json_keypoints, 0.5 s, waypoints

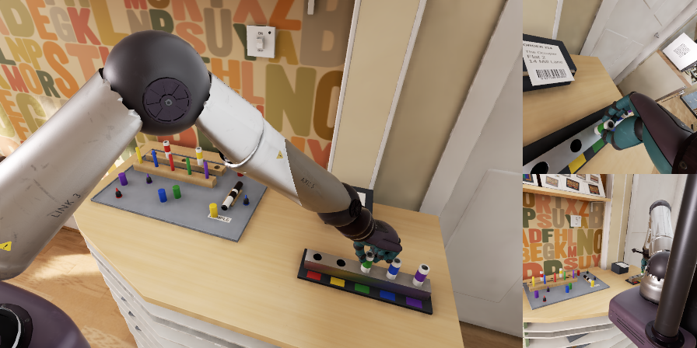R 515 -487 88, 3 -2 -100, 57 -82 4, 11, tips 15 33 124, 24 58 126, 6 60 125, -10 43 56, -22 42 51. Base. Camera 18 -400 643, 76 26 -59, 32 -95 0
{"arm": {"points": [511.1, -484.0, 208.2, 506.3, -473.8, 87.7, 524.0, -499.5, 88.9], "thumb": [14.8, 32.9, 124.5], "index": [24.0, 58.4, 125.8], "middle": [6.0, 59.8, 125.2], "ring": [-10.2, 43.3, 55.5], "little": [-21.8, 41.6, 50.7]}, "base": [0.0, 0.0, 0.000]}

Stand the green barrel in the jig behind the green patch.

{"arm": {"points": [526.4, -452.2, 252.7, 511.9, -430.3, 131.7, 549.1, -478.6, 133.9], "thumb": [15.1, 19.2, 124.1], "index": [23.2, 74.9, 125.3], "middle": [6.0, 75.1, 124.7], "ring": [-10.1, 40.6, 59.7], "little": [-20.8, 39.0, 54.8]}, "base": [0.0, -0.2, 0.000]}
